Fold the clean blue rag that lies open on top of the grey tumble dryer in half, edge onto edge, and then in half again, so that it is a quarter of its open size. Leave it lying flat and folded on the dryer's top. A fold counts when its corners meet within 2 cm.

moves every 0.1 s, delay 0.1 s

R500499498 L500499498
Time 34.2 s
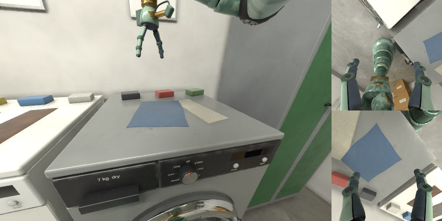C523 R490495335500600500446500416083t500451596i500549597e549470323 L436478277500600500554500584083t500550596i500451597e420446217 E443523

R501497498 L501497498
R501491498e499494501 L501492498e499498503
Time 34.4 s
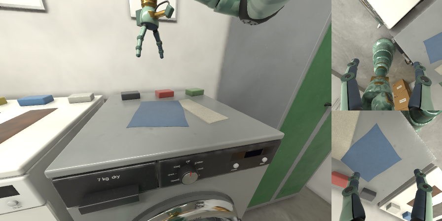C523 R490495335500600500446500416083t500451596i500549597e549470323 L436478277501600500554500584083t500550596i500451597e420446217 E443523

R501484498e498487501 L501484498e499494503
R500478498e498483501 L501478498e500489504
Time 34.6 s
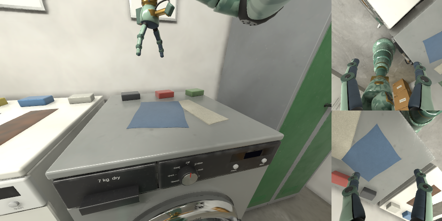C523 R490493334500600500446500416083t500451596i500549597e549469323 L436475277501600500554500584083t500550596i500451597e420445217 E443523

R500474499e497482501 L501475498e501486504
R501476499e498481501 L500476498e501484503
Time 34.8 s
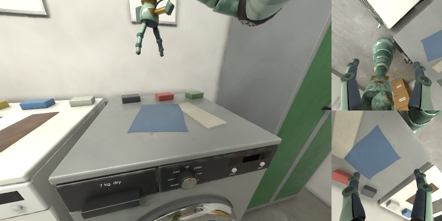C523 R490492331500600500446500416083t500450596i500549597e549469320 L437474274501600500554500584083t500550596i500451597e420446214 E443523

R500477498e498480500 L500478499e501483502
R500478498e498480500 L500478499e501483502
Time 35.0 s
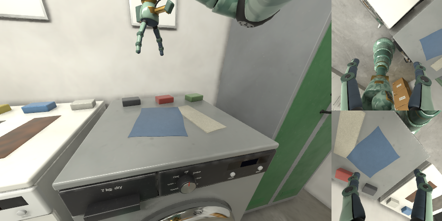C523 R491491334500600500445500417083t500450596i500549597e550468323 L437473277500600500555500584083t500550596i500451597e420446219 E443523

R500478498e498480500 L501478498e501483502
R501479499e499480500 L501479498e501483502
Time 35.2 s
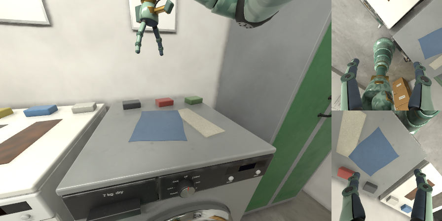C523 R488490331500600500445500417083t500450596i500549597e547469320 L434473275501600500555500584083t500550596i500451597e418447216 E443523

R501478499e498481500 L500479498e501483502
R500479498e498482501 L500479498e501483502
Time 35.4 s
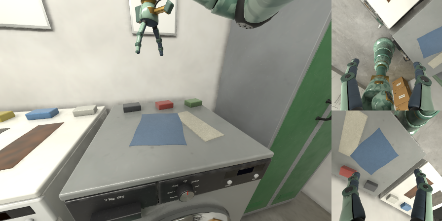C524 R493493340500600500446500416083t500450596i500549597e551472329 L439475282501600500554500584083t500550596i500451597e423450224 E443523

R500479498e497482501 L500479498e501483502
R500480498e498482501 L500480499e501484502
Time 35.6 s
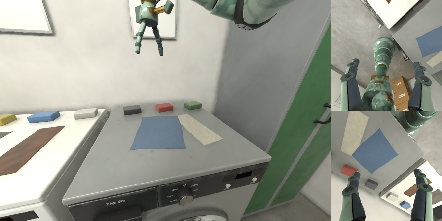C523 R490491336500600500446500416083t500450596i500549597e548470325 L437473278501600500553500585083t500550596i500451597e421449219 E443523

R500484499e499484500 L500485499e500487502
R500491499e499490500 L500492498e499493502
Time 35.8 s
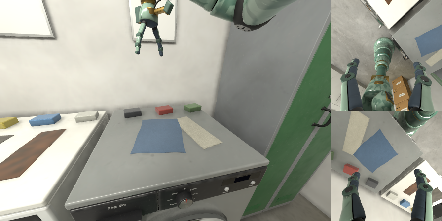C523 R490492334500600500445500416083t500450596i500549597e548471323 L436475277501600500554500584083t500550596i500451597e420450218 E443523

Le499499502
hold
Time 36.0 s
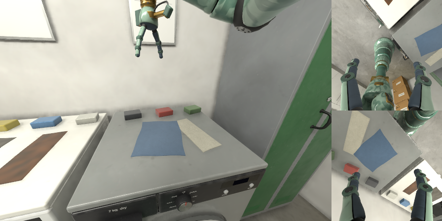C523 R490495334500600500445500417083t500450596i500549597e548473323 L436477277501600499555500584083t500550596i500451597e420453219 E443523

hold
L501498498
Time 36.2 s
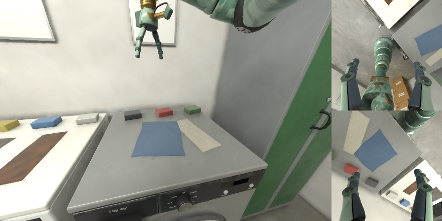C523 R490496334500600500445500416083t500450596i500549597e548474323 L436478277501600499555500584083t500550596i500451597e420454219 E443523

E501510
E503534
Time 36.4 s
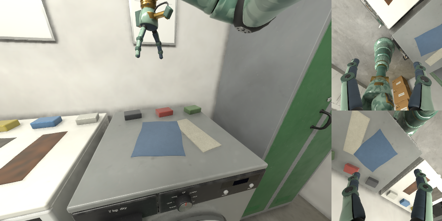C523 R490495334500600500445500416083t500450596i500549597e548473323 L436478277501600500555500584083t500550596i500451597e420453219 E443523

E506561
E507576
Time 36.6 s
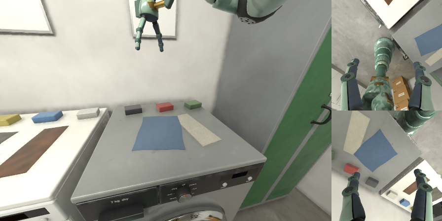C525 R490494335500600500445500417083t500450596i500549597e549472323 L436477278501600500555500584083t500550596i500451597e420452220 E443529

E506568
hold
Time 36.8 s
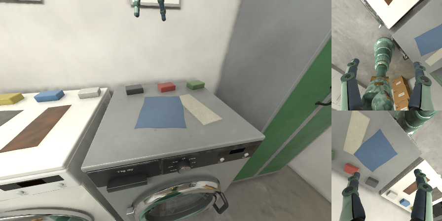C534 R491491335500600500444500417083t500450596i500549597e550469323 L437473279501600500556500583083t500550596i500451597e420449221 E444537

hold
hold
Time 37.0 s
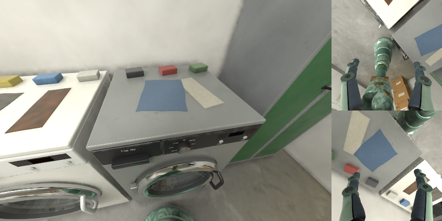C542 R494484338500600500444500417083t500450596i500549597e552462326 L439466282501600500556500583083t500550596i500451597e422442224 E445543

hold
hold
hold
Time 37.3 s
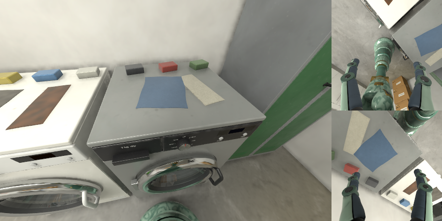C543 R495490334500600500443500418083t500450596i500549597e553468321 L440472278501600500557500582083t500550596i500451597e422448220 E445543

hold
R501509500500498500500
R501521504500495500500
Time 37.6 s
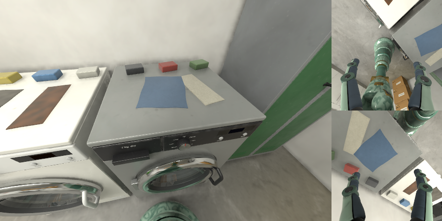C543 R494487339500600500443500418083t500450596i500549597e552465326 L438469283501600500557500582083t500550596i500451597e421445225 E445543

R502535508500491500500
R502546511500488500500
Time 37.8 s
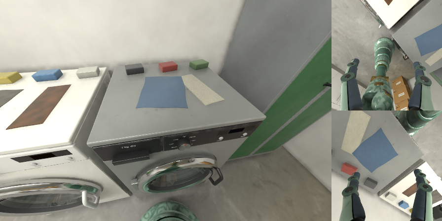C543 R494493340500600500447500415083t500450596i500549597e553465325 L438469283501600500557500582083t500550596i500451597e421445225 E445543

R503554512500486500500
R503558514501486501500
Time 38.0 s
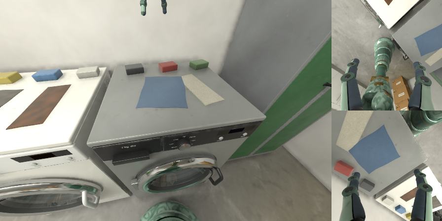C543 R495507344500600499458499409083t500450596i500549597e555467324 L438469283501600500557500582083t500550596i500451597e421445225 E445543

R503560515501486501500
R503560514500485500500
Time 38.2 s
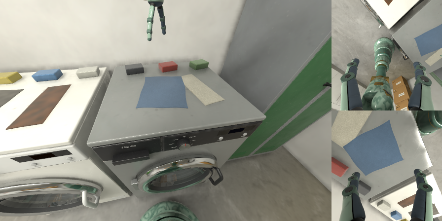C543 R495517347500600500465500406083t500450596i500549597e555468324 L438469283501600500557500582083t500550596i500451597e421445225 E445543

R503560514500485500500
R503560514501485500500
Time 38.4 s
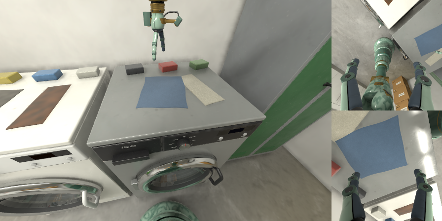C543 R496530350500600499476499403083t500450596i500549597e553471325 L438469283501600500557500582083t500550596i500451597e421445225 E445543

R503559514501486500500
R502557513500487500500
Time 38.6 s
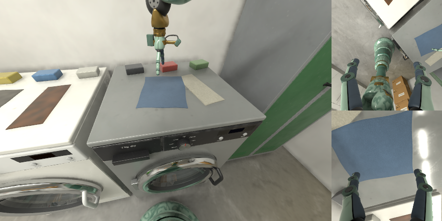C543 R498546348500600500487500401083t500450596i500549597e551478321 L440472278501600500557500582083t500550596i500451597e422448220 E445543

R502549509500490500500
R501539504500494501500
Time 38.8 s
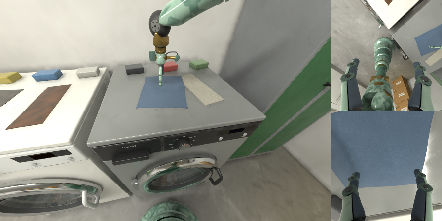C543 R498559351500600500496500400083t500450596i500549597e546483322 L440472278501600500557500582083t500550596i500451597e422448220 E445543

R501528501
R501518499501499500500
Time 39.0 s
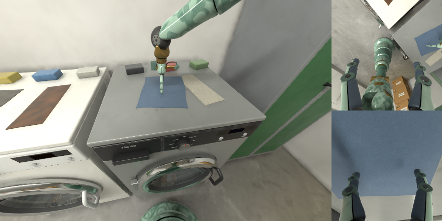C543 R498568352500600499499499400083t500450596i500549597e541489322 L440472278501600500557500582083t500550596i500451597e422448220 E445543

R500511498
R500507499
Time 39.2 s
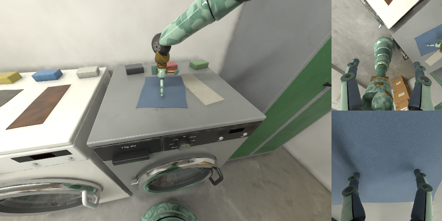C543 R498570352500600500500500400083t500450596i500549597e541490322 L440472278501600500557500582083t500550596i500451597e422448220 E445543

R500503499
hold
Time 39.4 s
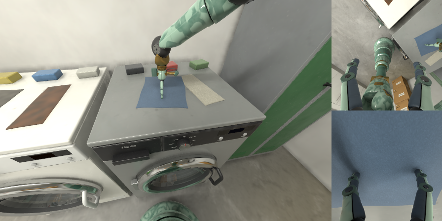C543 R498571352500600500500500400083t500451596i500550596e540491322 L440472278500600500557500582083t500550596i500451597e422448220 E445543

R500501498
hold
R500501497
R501500492500499500500
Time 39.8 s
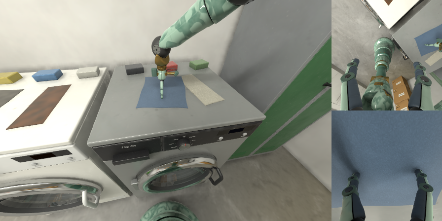C543 R497568358500600500500500400083t500450596i500550596e539488327 L438469283500600500557500582083t500550596i500451597e421445226 E445543

R502500484500498500500
R502500476500497500500
